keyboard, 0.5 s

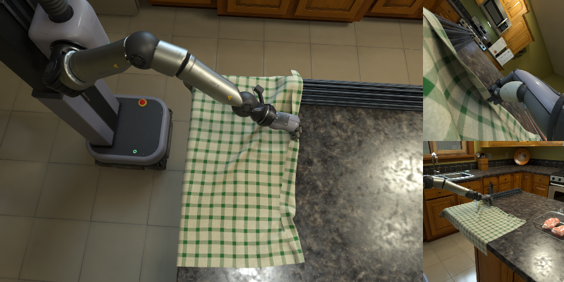R 252 829 316, 45 88 -14, 84 -47 -26, 0, tips 11 53 98, 17 35 102, 4 35 103, -11 38 102. Camera 1767, 0 95 33, 100 0 0

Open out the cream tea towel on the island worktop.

> d23 r6 s5
